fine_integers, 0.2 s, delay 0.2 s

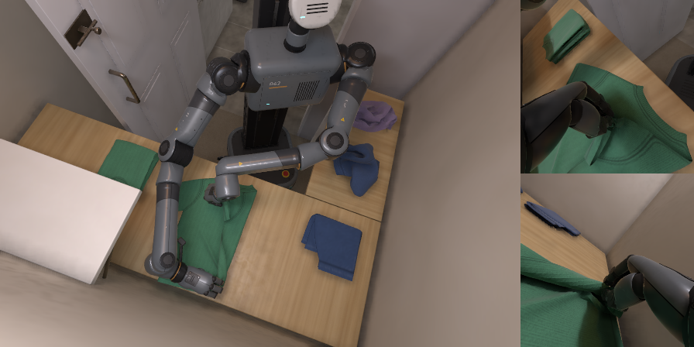R 685 -347 835, 27 37 -89, 52 72 46, 0, tips 18 46 121, 25 61 125, 6 60 124, -13 54 121. L 389 -277 840, 17 32 -93, 43 82 37, 0, tips 17 -47 120, 25 -59 125, 6 -57 124, -13 -52 121. Base. Camera 660 -272 1887, -31 13 -94, 18 98 8
68482,-34668,83513,8930,27769,6776,0,1796,4617,12054,2480,6142,12494,560,5984,12411,-1323,5436,12092,38875,-27706,83968,7189,29168,5520,0,1734,-4724,11981,2455,-5868,12469,560,-5740,12426,-1303,-5227,12106,0,0,0

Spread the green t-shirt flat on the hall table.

68315,-35191,83541,9106,28305,5533,1643,1690,3024,12374,2477,6312,12439,560,6319,12440,-1384,6206,12089,38623,-28349,84007,7257,29497,4325,1537,1683,-3061,12357,2505,-6222,12473,560,-6252,12430,-1414,-6296,12101,21,0,1
